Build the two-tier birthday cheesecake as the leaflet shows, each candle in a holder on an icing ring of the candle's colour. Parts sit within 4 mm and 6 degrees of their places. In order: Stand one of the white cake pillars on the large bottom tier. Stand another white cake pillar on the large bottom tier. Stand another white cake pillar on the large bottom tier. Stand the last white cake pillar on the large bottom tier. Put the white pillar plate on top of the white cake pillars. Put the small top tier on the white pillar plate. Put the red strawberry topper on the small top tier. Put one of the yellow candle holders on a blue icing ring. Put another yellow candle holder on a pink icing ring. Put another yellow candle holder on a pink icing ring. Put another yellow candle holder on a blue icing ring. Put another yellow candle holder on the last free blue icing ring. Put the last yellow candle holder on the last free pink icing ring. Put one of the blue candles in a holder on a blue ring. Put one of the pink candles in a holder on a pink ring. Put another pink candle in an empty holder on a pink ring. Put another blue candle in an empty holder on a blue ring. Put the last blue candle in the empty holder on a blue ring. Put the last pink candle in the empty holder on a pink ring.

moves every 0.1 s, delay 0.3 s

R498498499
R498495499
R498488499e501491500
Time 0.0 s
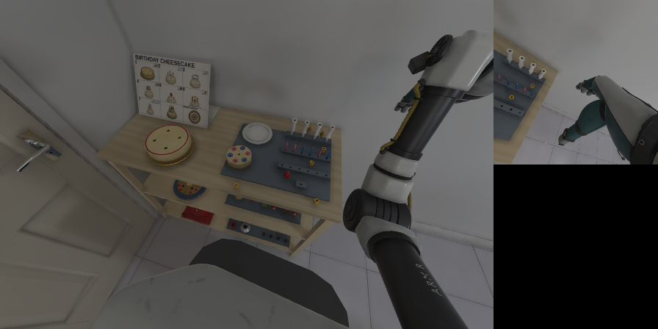C553 R603580343500600500536500593096t515488623i521606624m504606625r487607622l472604602e567594283

R499482500e501483499
R499479500e501480498
R498486499e500486497
R498494499
hold
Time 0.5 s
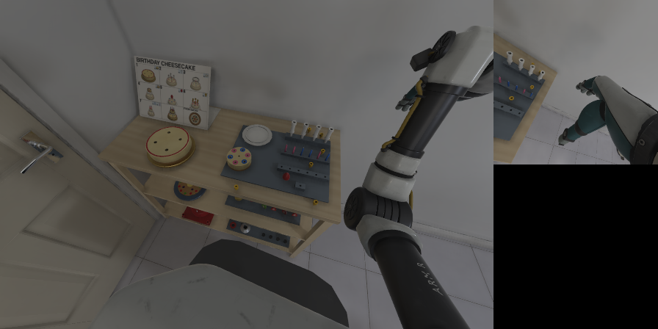C553 R604579343500600500536500593096t515488623i521606624m504606625r487607622l472604602e567594284

hold
hold
hold
hold
hold
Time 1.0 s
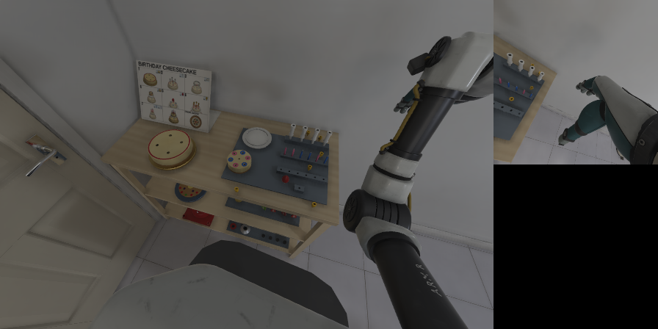C553 R604580343500600500536500593096t515488623i521606624m504606625r487607622l472604602e567594283

Ri501500500r500487501l500497502
Ri502500500m501500500r500460494l502476507
Rm502500500r502439468l506444494
Ri502500500r503448451l507438465
Rr502474452l505460454
Rr501495473l502489463
Rr500500490l500500487
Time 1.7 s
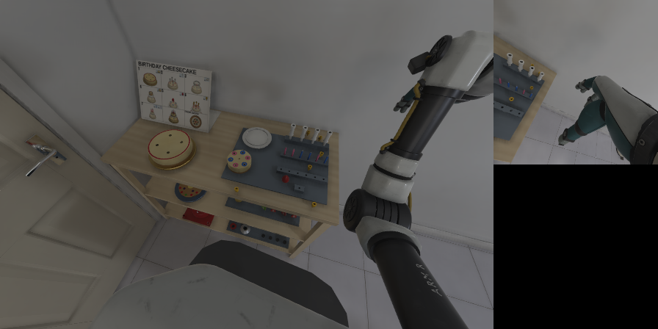C553 R604580343500600500536500593096t515488623i523605624m505606625r488553605l475563606e567594283

Rl501500497
R500500500500501500500r500500499l501500498
R506504502500503500500l501500498
R516511505500507500500
R527518508499511501500l500501499
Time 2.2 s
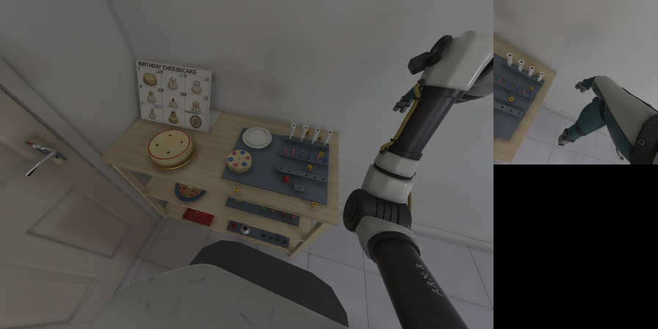C553 R604580343500600500536500593096t515488623i524605624m506606625r490540567l479538562e567594283

R537526509499515501500
R545533508500518501500
R551538504500519500500
R554540500500520499500
R554540495501519498500
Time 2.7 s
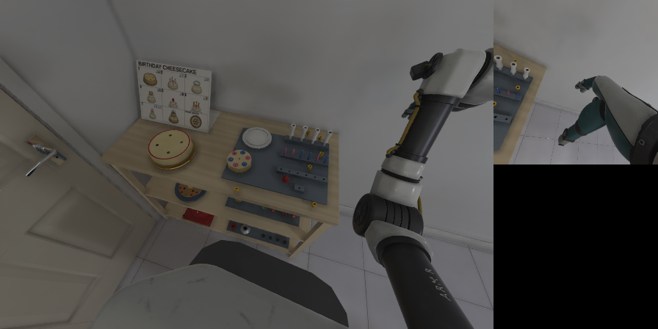C553 R617590347498600499553502585096t515488623i524605624m506606625r490540566l479539560e572595281

R550538490501518498500
R543532488501515498500
R533524489501511498500
R521515492501507498500
R509507495500504498500
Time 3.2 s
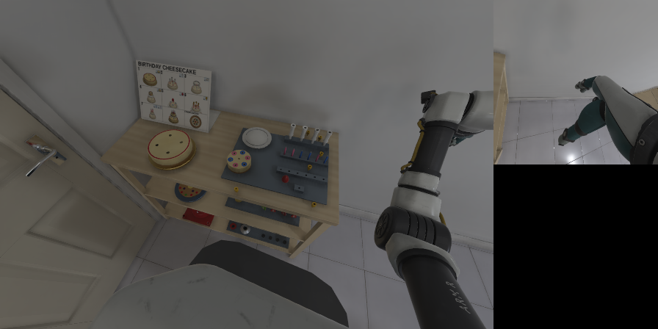C553 R644611346498600499577502563096t515488623i524605624m506606625r490540566l479539560e582596274

hold
hold
hold
R499498499
hold
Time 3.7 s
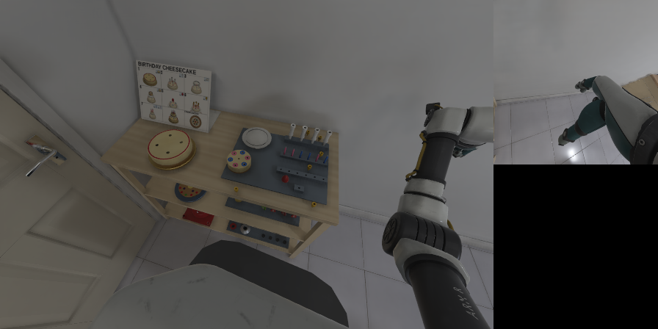C553 R652617343500600500583500556096t515488623i524605624m506606625r490540566l479539560e585597271

hold
R498497499
R497496498
hold
R498497499
hold
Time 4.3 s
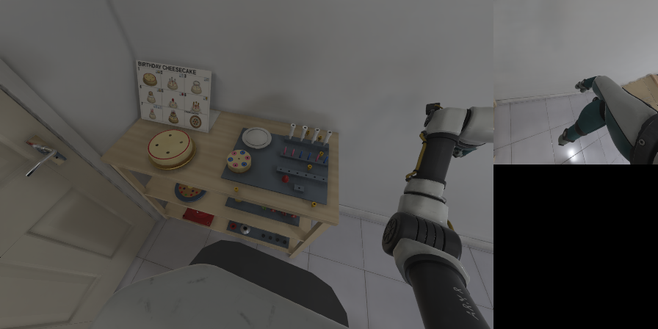C553 R652617343500600500583500556096t515488623i524605624m506606625r490540566l479539560e585597271

hold
R498495501500499500500t500504501i500494501m500495500
R498491502t500512501i500485501m500488500
R498487503500498500500t500511501i500486501m500488500
R498485503501497500500t500513500i500489500m500488500
R498488502t500512500i500489500m500488500
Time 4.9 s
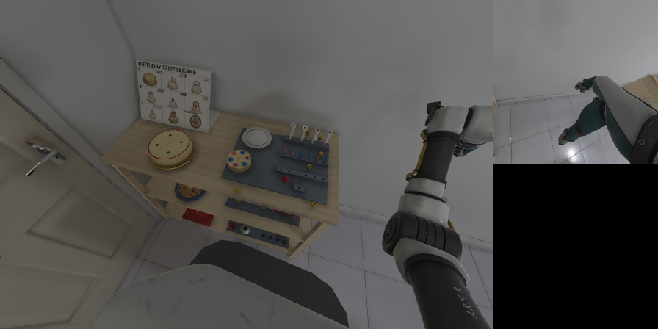C553 R652616343500600500582500557096t515490624i524602625m506604625r490540566l479539560e585597271

Rt500513500i500489500m500488500
R498498499t500513500i500489500m500488500
Rt500511500i500495500m500489500
Rt500503500i500495500m501495500
Rt500502500i500496500m501496500
